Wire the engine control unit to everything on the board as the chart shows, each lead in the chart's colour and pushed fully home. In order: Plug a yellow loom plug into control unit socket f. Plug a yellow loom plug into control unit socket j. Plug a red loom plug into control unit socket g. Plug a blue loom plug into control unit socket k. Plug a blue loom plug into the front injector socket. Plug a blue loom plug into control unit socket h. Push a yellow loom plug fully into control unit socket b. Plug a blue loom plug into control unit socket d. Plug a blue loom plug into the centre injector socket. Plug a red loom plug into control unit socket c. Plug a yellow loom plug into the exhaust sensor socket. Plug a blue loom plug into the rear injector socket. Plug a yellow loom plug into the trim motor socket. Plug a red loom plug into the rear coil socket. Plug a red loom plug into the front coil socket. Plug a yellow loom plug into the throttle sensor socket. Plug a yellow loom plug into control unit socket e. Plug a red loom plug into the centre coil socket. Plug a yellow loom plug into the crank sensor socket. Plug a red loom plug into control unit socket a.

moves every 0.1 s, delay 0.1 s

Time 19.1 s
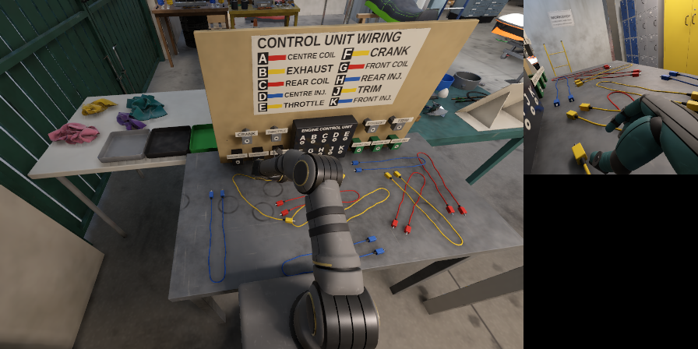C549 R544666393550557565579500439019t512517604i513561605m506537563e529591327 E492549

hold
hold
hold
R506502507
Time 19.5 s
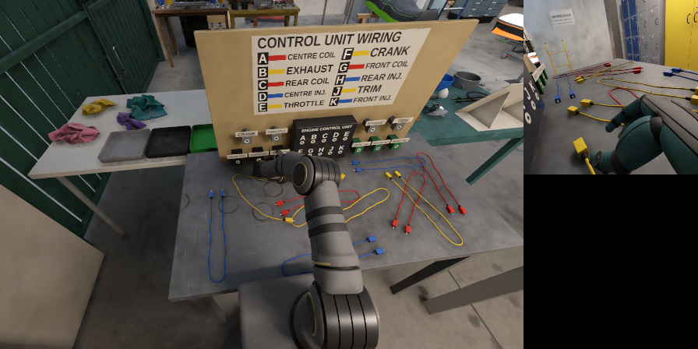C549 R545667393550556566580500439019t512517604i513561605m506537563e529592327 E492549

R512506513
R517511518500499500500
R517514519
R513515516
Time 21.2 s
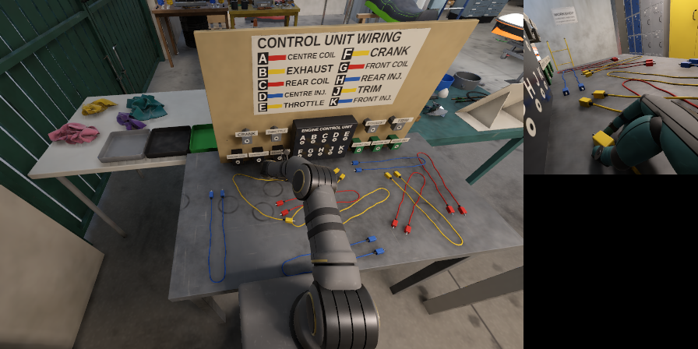C549 R552674402549556566580500440008t513524604i513552606m506537563e531601329 E492549

Rt500505498i501494498m500500499
Rt501511497i502489496m500500497
Rt501514496i502487495
Rt501509498i501493498m500500497
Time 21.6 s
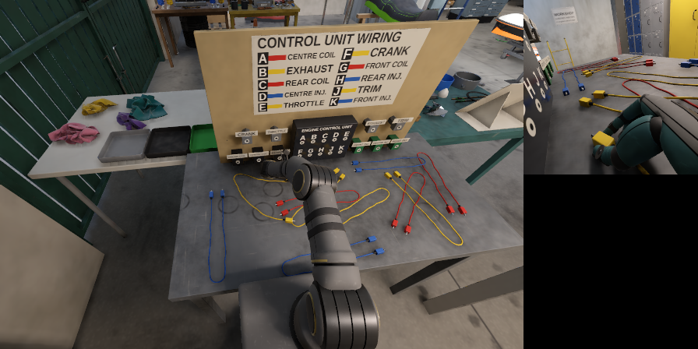C549 R552674402549556566580500440005t513526604i513550605m506537561e531601329 E492549

Rt501505498i501495498m500500497
hold
Rm500500497
hold
hold
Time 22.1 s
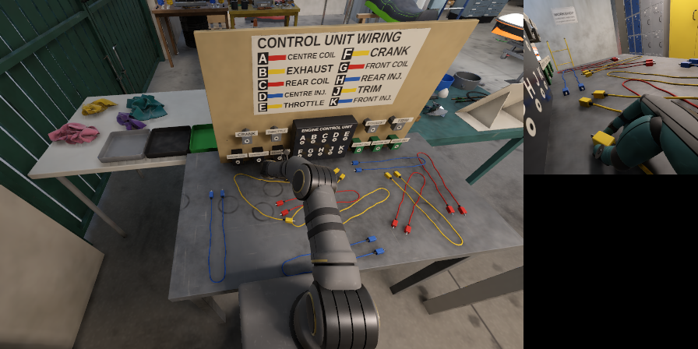C549 R552674402549556566580500440006t513526604i513550605m506537556e531601329 E492549

Rt500506499m500500498
hold
hold
R500488500
R500476499500499500500
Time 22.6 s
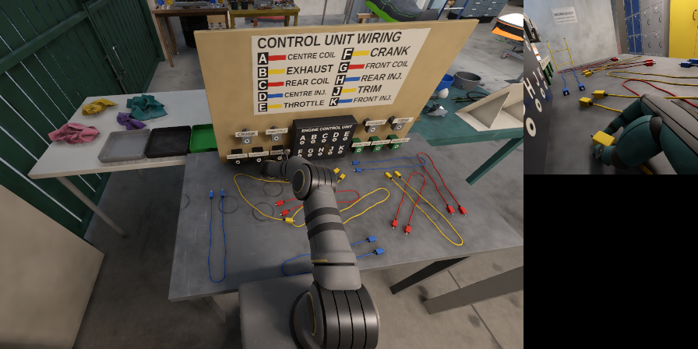C549 R552674402549556566580500440006t513526604i513550605m506537555e531601329 E492549

R499466496500494500500
R497465493500488500500
R496473492500483500500
R494485492499480500500t502506499m500501499
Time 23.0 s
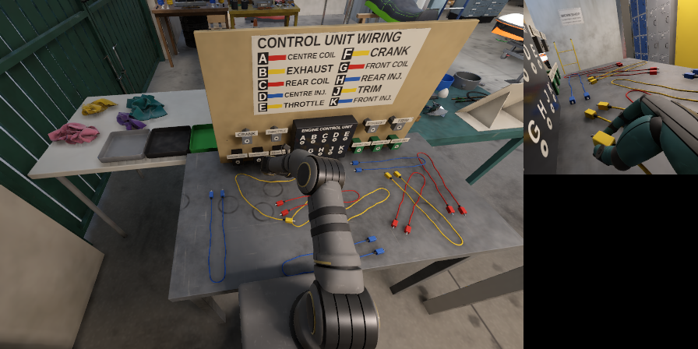C549 R551663400543556571586500448006t513526604i513551605m506537555e533586325 E492549

R494495494499478500500t502508498i501493498
R493498497500478500500t502506499i501494499m500501498e510478488
R493498497500478501500t501507498i501493498
R494498496500478501500t500505498i500494498
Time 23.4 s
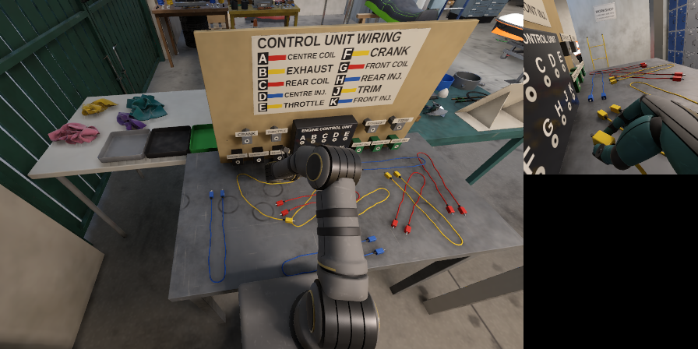C549 R548660399524557579596500470006t514526604i513551605m506538553e535579321 E492549

R494498495500478500500t500505499i501494498m500499500
R494499496500478500500
R493501506500480500500
R493503516499483500500t501507498
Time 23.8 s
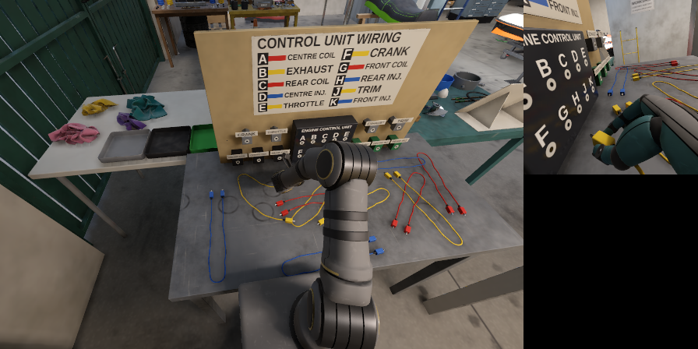C549 R544660398501556583600500498006t513526604i513550605m506538553e538573317 E492549

R493504524500489500500
R495504524t501509498i501492498
R497503516t501510497i501490497
Rt501508498i501491497
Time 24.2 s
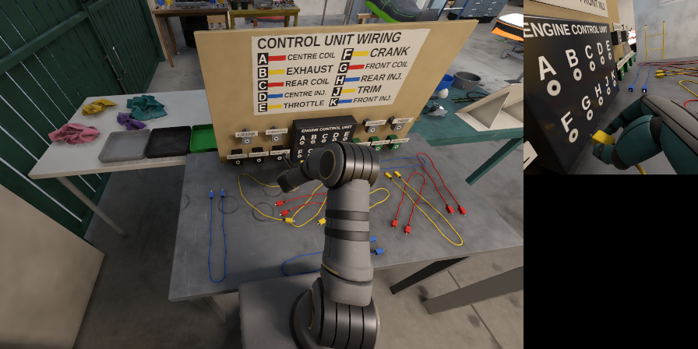C549 R541662405488557582599500514005t514527604i514551605m506537553e539575319 E492549

Rt501505499i501493498
Rt500505499
hold
Rt500507498
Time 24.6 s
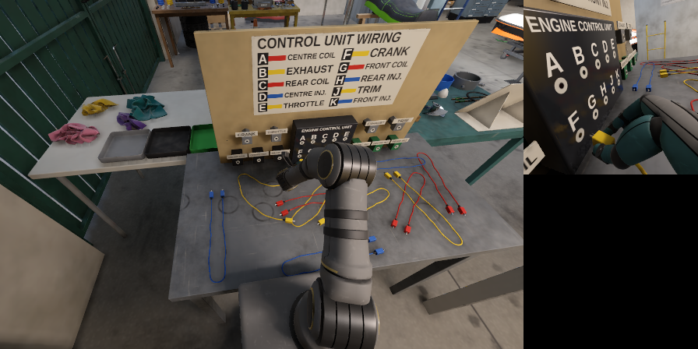C549 R541662406488557582599500514005t514526604i513550605m506537553e539575319 E492549

R501499501498499500500
R500498504495497500500
R500497506491495499500
R499497508489494499500
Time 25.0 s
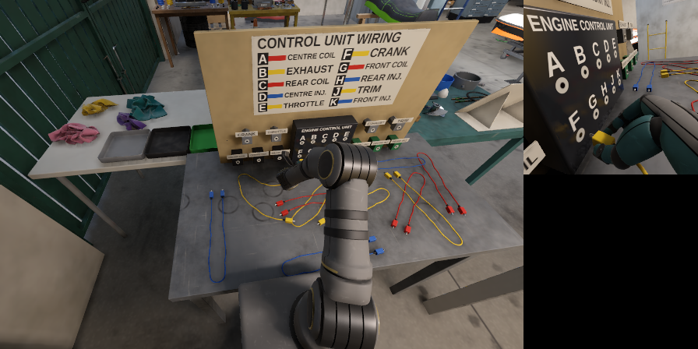C549 R541662407487559580599500516005t513526604i513550605m506537553e539575318 E492549

R499497508490494499500
R499498508494497499500
R500499506497499499500
R500500506
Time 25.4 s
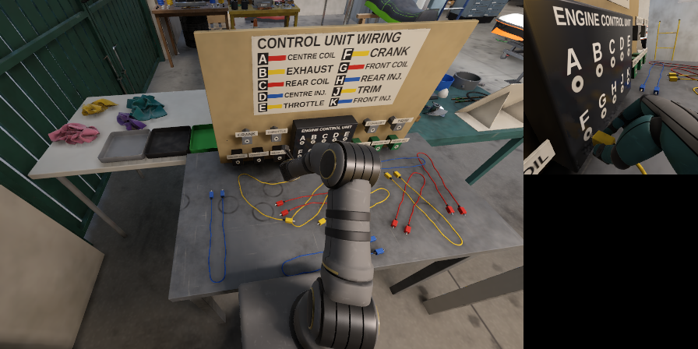C549 R540661409483568572598501522005t513526604i513550605m506537553e540574317 E492549

R500500505
hold
Rt502507498i501492497
Rt503509498i501491497
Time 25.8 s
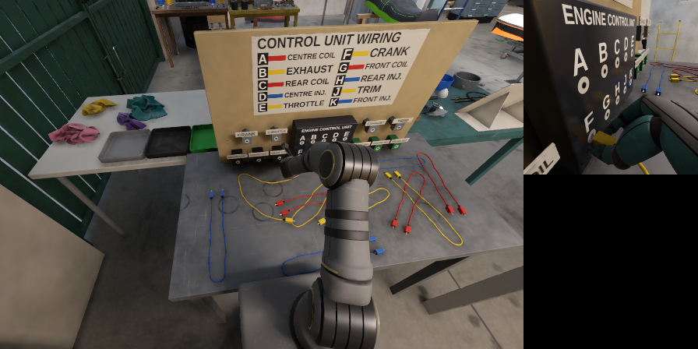C549 R540661411484568571598501522005t512526604i513550605m506537553e539575318 E492549

Rt503511497i502489496
Rt503513496i502488496
Rt503517493i503483493
R500500502t503522491i504479490
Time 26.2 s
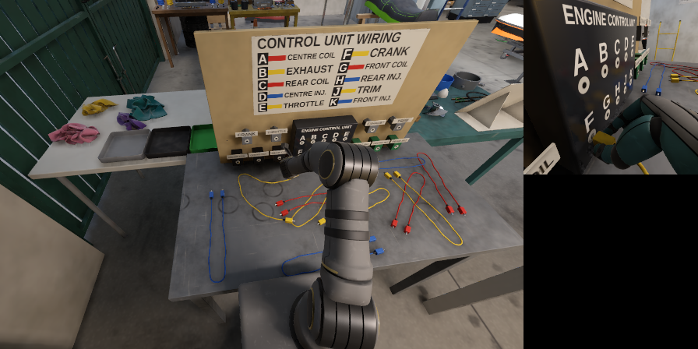C549 R540661411484568571598501522004t513527604i513550605m506537553e539575318 E492549

R500500503i504478490
R500500504m500501500
R499500506t503522491
R497501507
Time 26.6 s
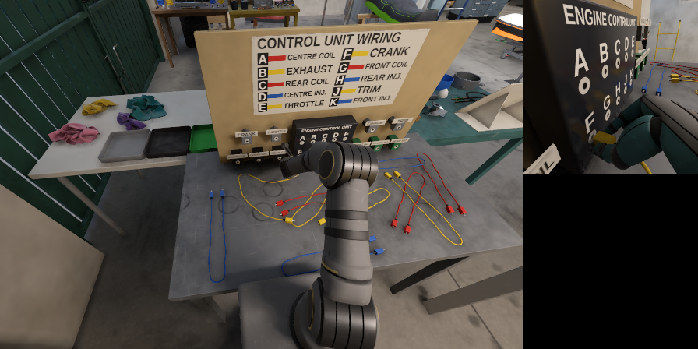C549 R541661411484568571598501522003t513528604i514550605m506537553e539575319 E492549

R496500508
R496500509
R496500509t507521492
R497501508
